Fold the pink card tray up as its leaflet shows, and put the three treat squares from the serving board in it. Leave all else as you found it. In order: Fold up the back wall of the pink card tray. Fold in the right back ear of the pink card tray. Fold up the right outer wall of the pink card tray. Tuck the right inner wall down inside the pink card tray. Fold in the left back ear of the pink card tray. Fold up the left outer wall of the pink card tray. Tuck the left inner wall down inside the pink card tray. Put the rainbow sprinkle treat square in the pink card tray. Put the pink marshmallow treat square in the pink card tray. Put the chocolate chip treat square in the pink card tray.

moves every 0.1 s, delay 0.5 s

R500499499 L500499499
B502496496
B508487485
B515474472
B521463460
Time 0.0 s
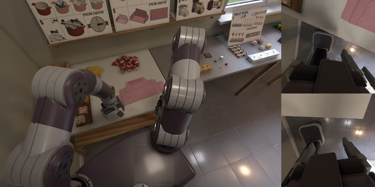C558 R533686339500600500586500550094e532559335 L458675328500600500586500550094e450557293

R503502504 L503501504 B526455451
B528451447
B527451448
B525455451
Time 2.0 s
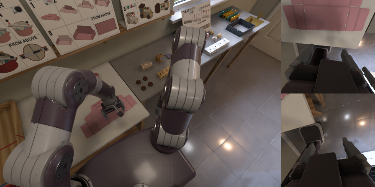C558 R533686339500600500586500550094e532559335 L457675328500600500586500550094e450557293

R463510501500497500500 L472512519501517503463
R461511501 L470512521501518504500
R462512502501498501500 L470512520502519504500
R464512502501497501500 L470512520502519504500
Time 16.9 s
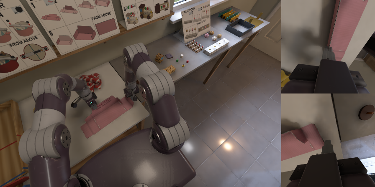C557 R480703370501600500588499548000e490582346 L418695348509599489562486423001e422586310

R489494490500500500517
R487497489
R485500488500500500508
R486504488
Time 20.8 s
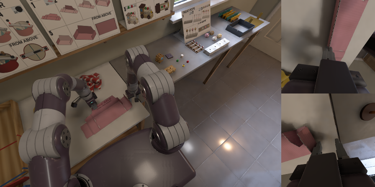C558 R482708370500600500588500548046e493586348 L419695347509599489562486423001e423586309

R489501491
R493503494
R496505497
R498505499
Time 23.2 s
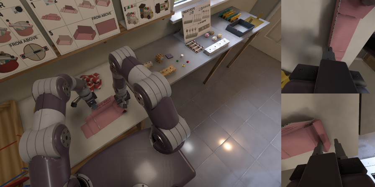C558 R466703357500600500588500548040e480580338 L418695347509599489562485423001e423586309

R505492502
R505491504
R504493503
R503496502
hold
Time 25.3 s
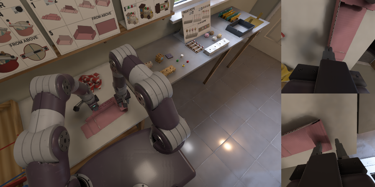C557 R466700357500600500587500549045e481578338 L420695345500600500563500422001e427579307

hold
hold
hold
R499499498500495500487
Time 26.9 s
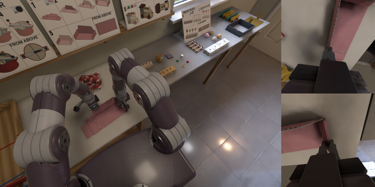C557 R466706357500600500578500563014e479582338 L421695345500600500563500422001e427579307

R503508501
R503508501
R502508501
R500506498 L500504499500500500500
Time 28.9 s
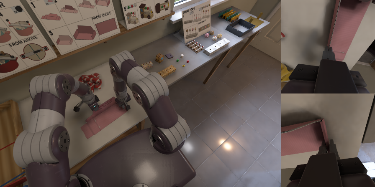C558 R466710357500600500578500563014e479586339 L421695344501600500563499422001e427579306

L473509489500482500500
L475513496500481500500
R500502500 L482516499500481500500
R500504499 L489517500500482501500
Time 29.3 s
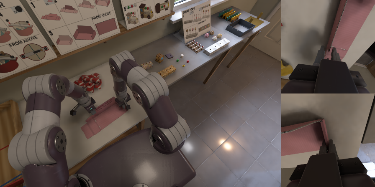C558 R466710357500600500577500563010e479586339 L414695339500600500572500431026e424578305

R501504499 L496517499500481501500
L501516497500481500500
L508512487500481500500
L515506479500482501500
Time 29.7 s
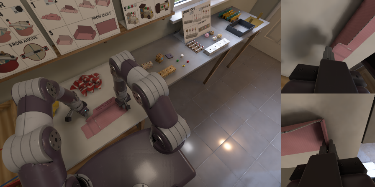C558 R466710357500600500577500563010e479586339 L403700336501600500589499455000e415581304

L523501479500482501500
L529500484500481500500
L532499495500481499500
L532499507500482499500
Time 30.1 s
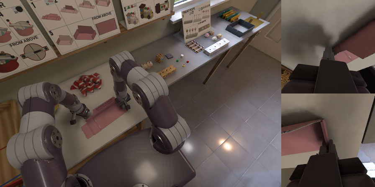C557 R466710357500600500577500563010e479586340 L402708335501600500598499482000e413588305

L526499517500482500500
L517499523500481500500
L507499523500481499500
L499499519500481499500
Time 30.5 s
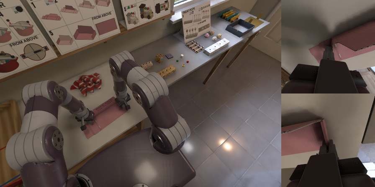C557 R466710357500600500577500564010e479586340 L412709327500600500599500511000e418586305

L497499511500481500500
L499499503501481500500
L500499501501482500500
L500499500500483500500
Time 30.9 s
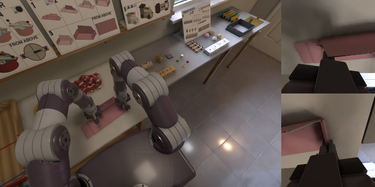C557 R466710357500600500577500564010e479586340 L422709335499600500592501539000e426587308

L500499499500488500500
L500499499501494500500
hold
L500500500
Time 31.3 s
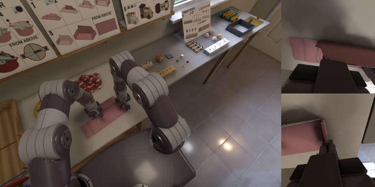C557 R466710357500600500577500563010e479586340 L421709339500600500576500565000e427589309

hold
L501499498500500500500
L506499488
L510499476
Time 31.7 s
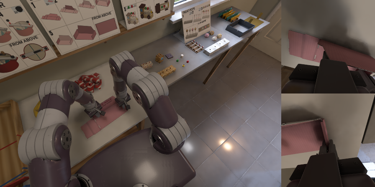C557 R466710357500600500577500563010e479586340 L421709339500600500566500575000e427588309

L507499466
L499500461
L485502462
L472503465
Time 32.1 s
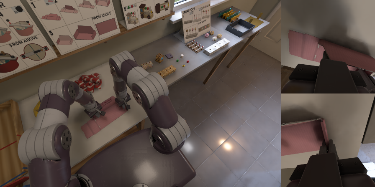C557 R466710357500600500577500563010e479586340 L422709338500600501566500576000e427588309

L466504467
L464504470
L467505474
L473505478
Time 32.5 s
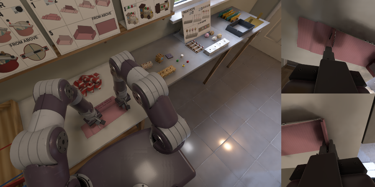C557 R466710357500600500577500563010e479586340 L423708325500600501566499575000e427584306

L481504485
L489502492
L495501497
L499500500e506503487
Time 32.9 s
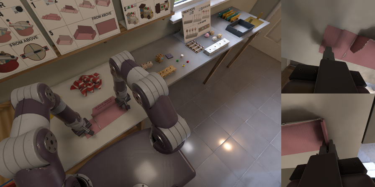C557 R466710357500600500577500563010e479586340 L407711310500600501566500576000e413584301

Le508502488
Le508502488
hold
hold
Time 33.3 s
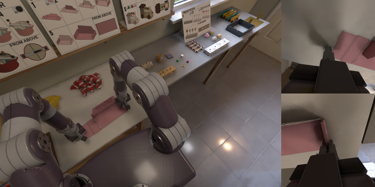C557 R466710357500600500577500563010e479586340 L400712304500600501566500575000e404585297

L501502501
L502505503500499500500
L502505503
L502504502
L502502501
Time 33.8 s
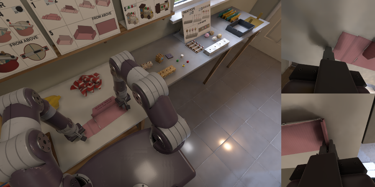C557 R466710357500600500577500563010e479586340 L400712304500600500566500575000e404586297

L503501501
L503499501
R501504499 L503496501
L502493501
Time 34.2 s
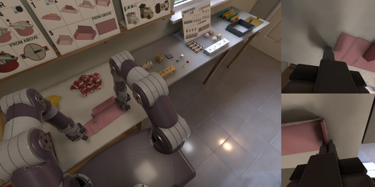C557 R466710357500600500577500563010e479586340 L401714305500600500565500576000e404588298

L503492501
L505489502
L506487503
L508489504
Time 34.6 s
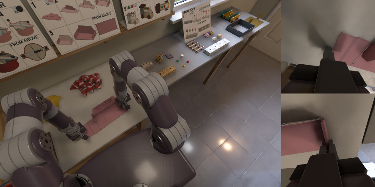C557 R466710358500600500577500563010e479586340 L401714305500600500565500576000e405587298

L511492506500500500500
L514497508
L515500509
L515496509
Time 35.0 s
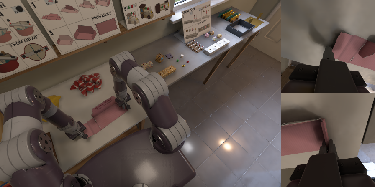C557 R466710358500600500577500563010e479586340 L402710306500600500565500576000e406584298

L515491508
L511483507
L509482506501500500514
L509485506
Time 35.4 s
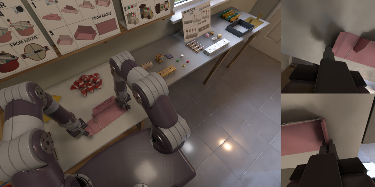C557 R466710358500600500577500563010e480587341 L405706309500600499565500576000e410580300

L510488507500500500530
L512492509
L514497510500500500516
L516503513
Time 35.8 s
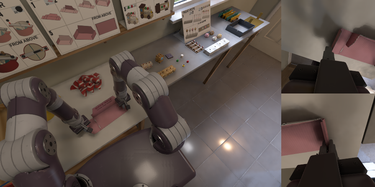C557 R466710357500600500577500563010e479586340 L410700312500600500565500576000e415575300

L518508514
L514514511
L509517506
L506513504
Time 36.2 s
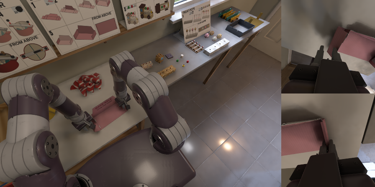C557 R466710358500600500577500563010e479586340 L415696315500600500565500576043e419571300

L505507503
hold
hold
hold
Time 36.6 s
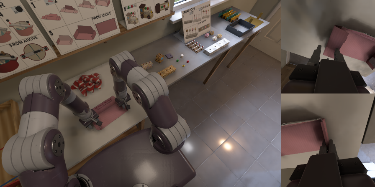C557 R466710357500600500577500563010e479586340 L422701321500600500565501576046e425575303

L500500501499504500486
L501500502499509500472
L502501501500511500500
L501503500500511500495
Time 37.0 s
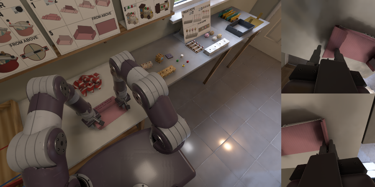C557 R466710358500600500577500563010e479586340 L423703322500600500565500576046e426578305

L500505499500507500500
L499506499
L497505498
L496504496
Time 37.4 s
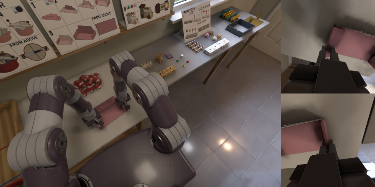C557 R466710358500600500577500563010e479586340 L424703323500600500572500570018e427578305

L495503495
L494503494
L494504494
L494506494
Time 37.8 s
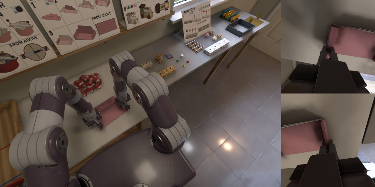C557 R466710357500600500577500563010e479586340 L424705323500600500578500563014e427580306

L495507495
L496509495
L497510495
L498509495
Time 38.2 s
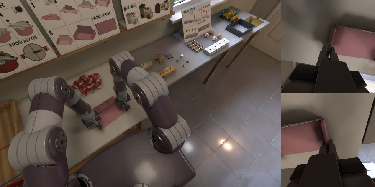C557 R466710357500600500578500563010e479586340 L422706322500600501578499563015e425581306

L500508497
L503506499
L502504499
hold
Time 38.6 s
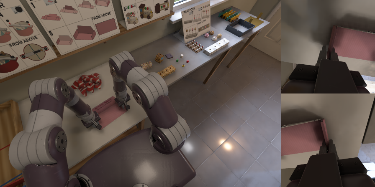C557 R465710357500600500578500563010e478587340 L421708322500600501578499563016e424583306

hold
hold
R500499499500500500500 L500499499500500500500
hold
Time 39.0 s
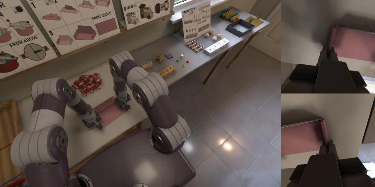C557 R466710358500600500578500563010e479586340 L422709322500600501577500563014e425584307

hold
hold
hold
R501500500500500500520 L500500499500500500516
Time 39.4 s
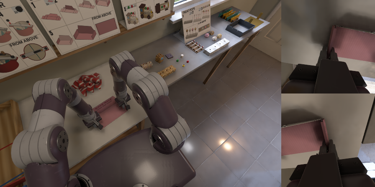C557 R466710357500600500578500563010e479586340 L422710322500600500578500563014e425584307

L500500500
R500499499
hold
R500493499 L501493499
R501475500 L503475501
